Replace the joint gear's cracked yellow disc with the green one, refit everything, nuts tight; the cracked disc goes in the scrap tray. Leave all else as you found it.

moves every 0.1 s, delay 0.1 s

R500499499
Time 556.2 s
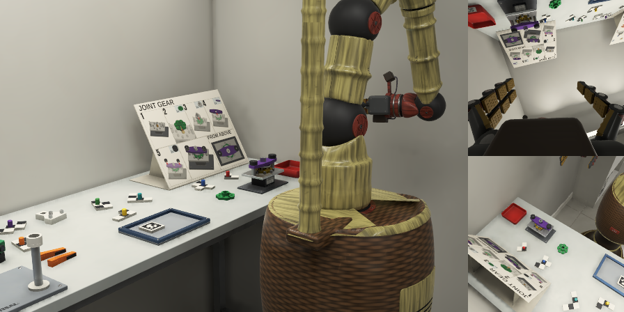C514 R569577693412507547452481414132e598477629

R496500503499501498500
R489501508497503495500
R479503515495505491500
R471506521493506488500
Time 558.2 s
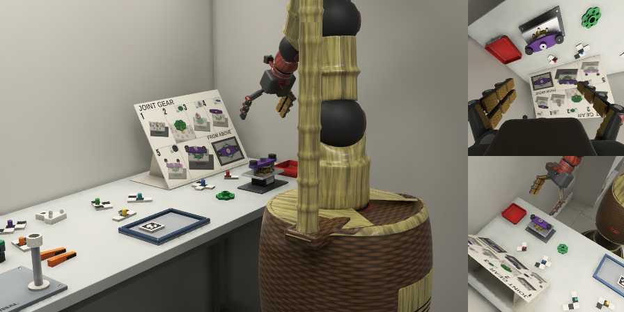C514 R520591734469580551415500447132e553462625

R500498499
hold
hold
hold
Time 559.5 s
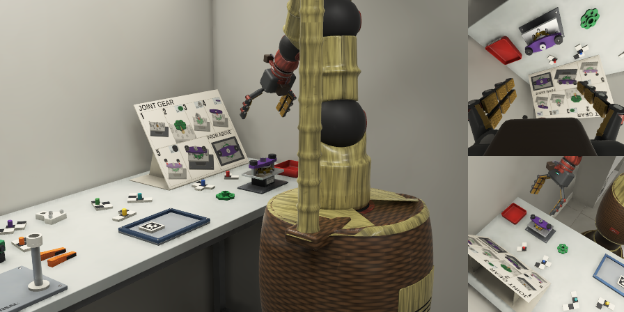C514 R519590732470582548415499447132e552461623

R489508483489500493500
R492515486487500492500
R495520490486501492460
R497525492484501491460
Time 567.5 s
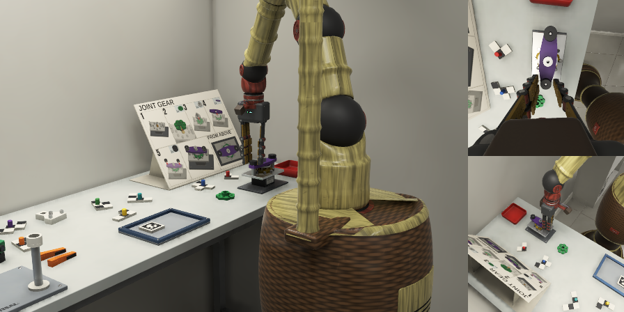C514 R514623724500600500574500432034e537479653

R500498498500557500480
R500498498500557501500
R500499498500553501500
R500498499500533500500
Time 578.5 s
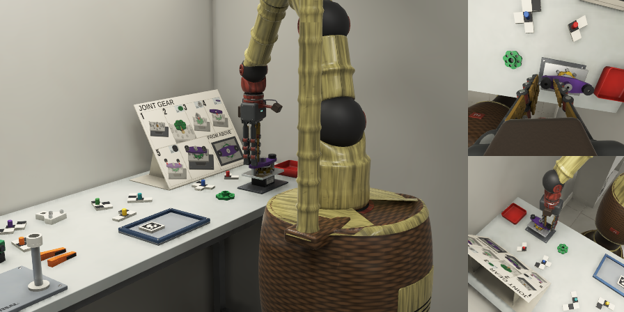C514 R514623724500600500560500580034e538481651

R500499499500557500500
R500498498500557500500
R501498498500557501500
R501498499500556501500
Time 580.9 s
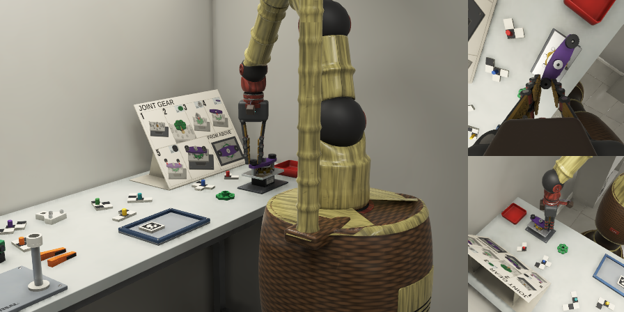C514 R514623724500600500599500512024e538482651

R501498497501443500500
R501498498500443500500
R501498498500443499500
R501498498500443499500
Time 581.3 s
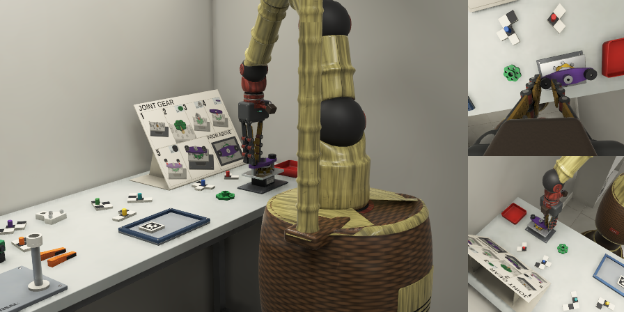C514 R514623724500600500566500575024e538481651

R501498498500443499500
R501498498501443500500
R501498498501443500500
R501498498501443499500
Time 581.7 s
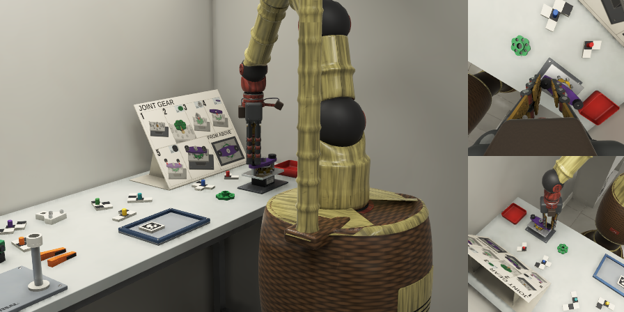C514 R514623724499600500478500598024e538482651

R501498498501443499500
R501498498500443500500
R501498499500443500500
R501498499500443500500
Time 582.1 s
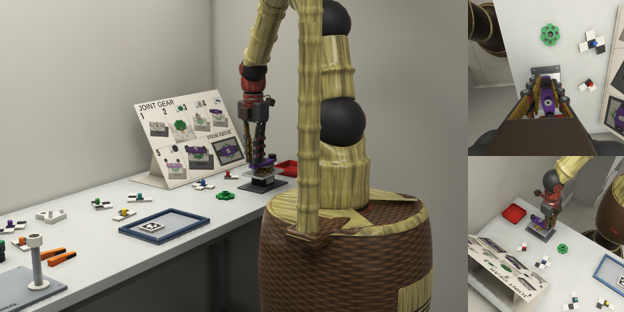C514 R514622724500600500418500558024e538482651

R501498499501447500500
R501497499501467500500
R501495499500488500500
R500495499500498500500
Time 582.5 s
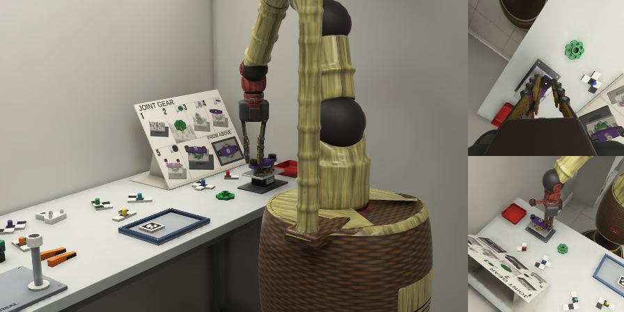C514 R514622724500600500400500490024e538481650

hold
hold
hold
R500491497500504500500
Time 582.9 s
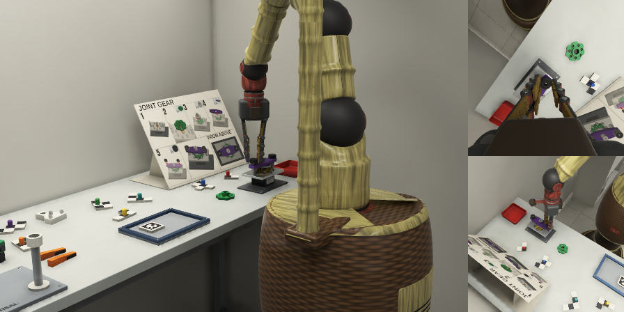C514 R514622724500600500401500490024e538481650

R500484493500511500500
R501483483500525500500
R501487473500539500500
R501492470500547500500
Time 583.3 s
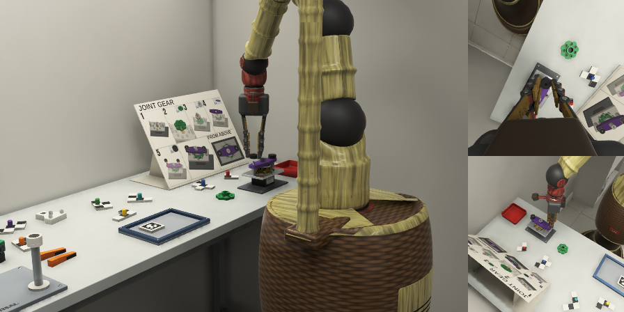C514 R514616718500600501403499524024e540477643

R500496472499550500500
R500500475499551500500
R500503478499551500500
R500507479499550500500
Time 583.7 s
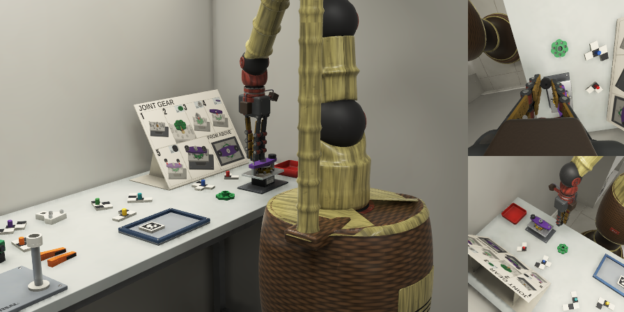C514 R514616709500600501437499578024e541474638

R501510481499550500500
R501514484499550500500
R500516487500551500500
R500519489500551500500
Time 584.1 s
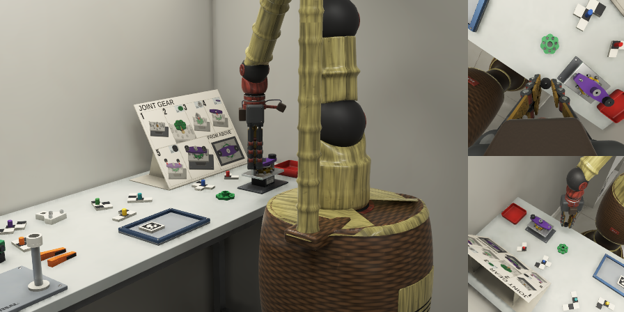C514 R514621702500600500506500600024e540474636

R501520491500550500500
R501522494500550501500
R501524495500550501500
R501525496500546500500
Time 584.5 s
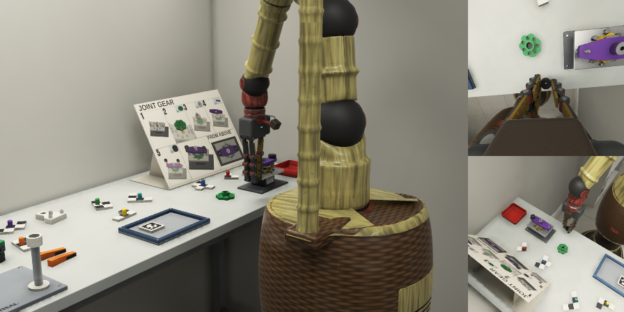C514 R514633698500600500578500563024e538479641

R501524497500539500500
R500521498500527500500
R500515499501515500500
R501511498
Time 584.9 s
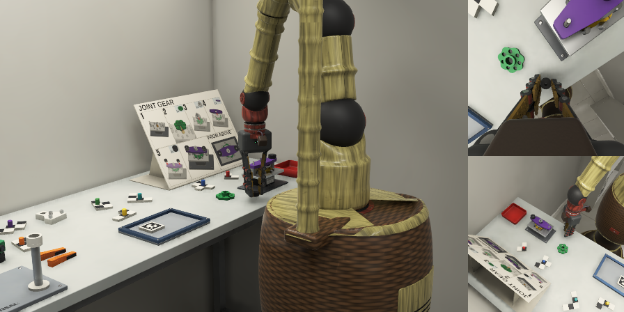C514 R514642698500600500597500525024e535484647

R501508498
R500504499
R500501499
hold
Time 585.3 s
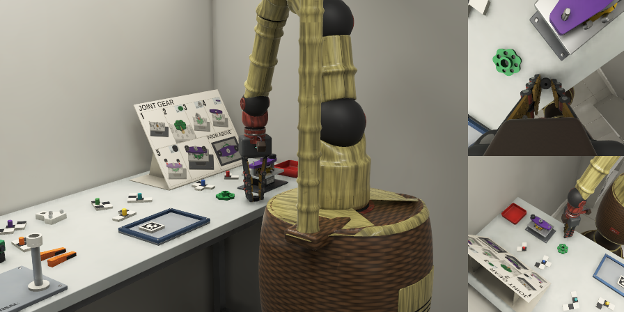C514 R514644698500600500597500525024e535485648

hold
R500501499500501500511
hold
hold
hold
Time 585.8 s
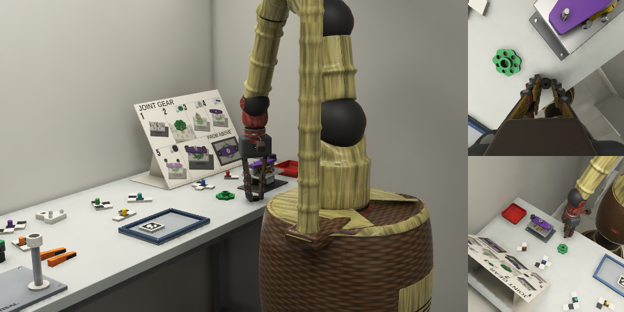C514 R514645698500600500597500524028e534485648

hold
hold
hold
hold
R501490499500502500507
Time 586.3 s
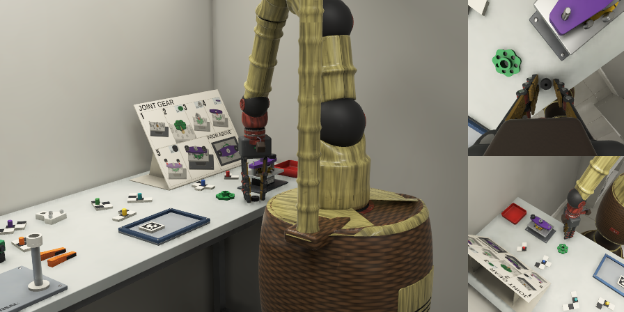C514 R514645698500600500597500524035e534485648

R501479499500508500500
R500466500500521500500
R501459501500534500500
R502456505500544500500
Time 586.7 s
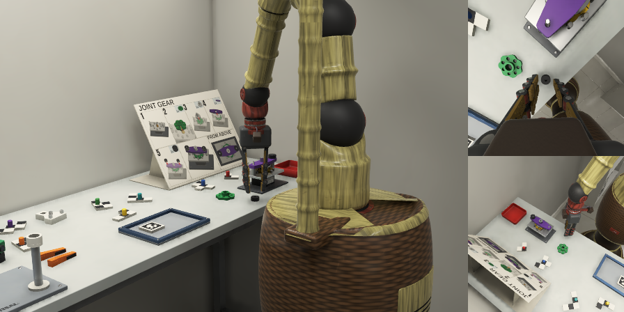C514 R514633698500600500600500495037e538479641

R503458509500549500500
R504464513499551500500
R506469518499552501500
R508478524500552500500
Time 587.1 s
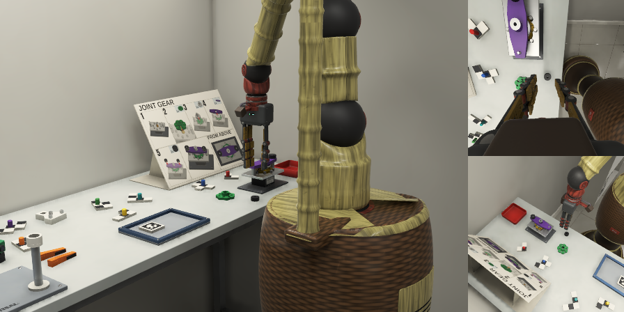C514 R516618704500600500570500429042e542473635

R510486528500552500500
R511493530500552500500
R512497531500552500500
R512499532500552500500
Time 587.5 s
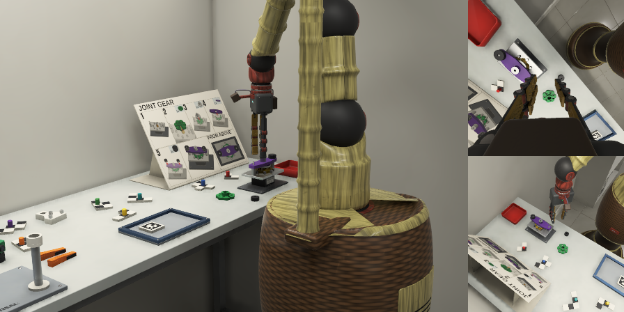C514 R521614717500600500501500400042e543475641

R511498533500552500500
R512498535500551500500
R513498536501550500500
R513499538501547500500
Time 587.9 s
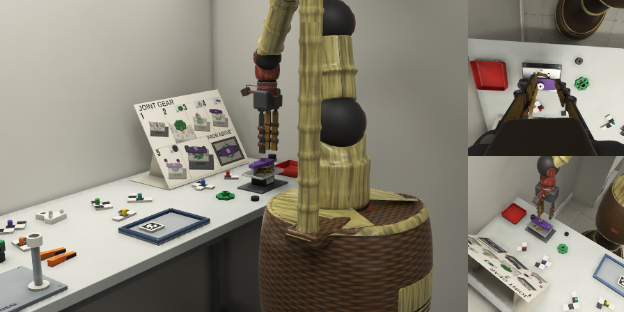C514 R525614730500600499440499420042e544479649

R513500537501541500500
R509505527501527499500
R505508514501514499500
Re499503512
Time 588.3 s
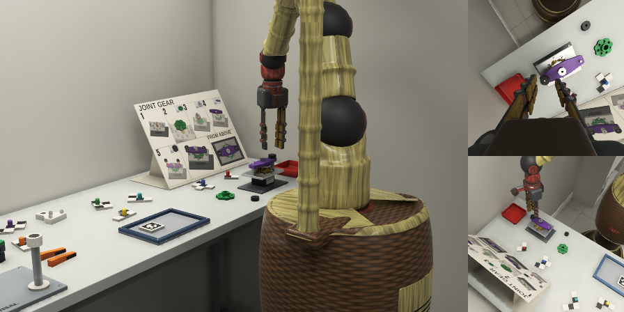C514 R530617745500600499408500461042e545486660

R500499499501501500500
hold
hold
R501505499
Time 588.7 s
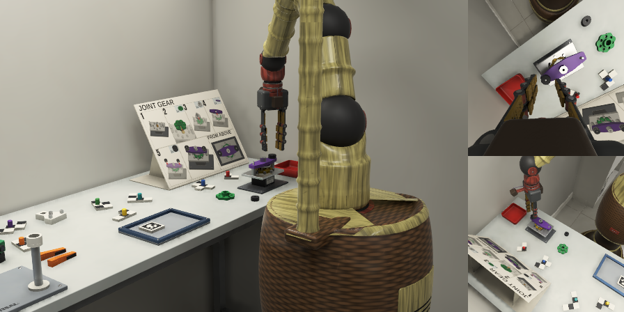C514 R530617745500600500407500462042e545486660

R501511499500500500472
R500514498
R500511499
R500506498
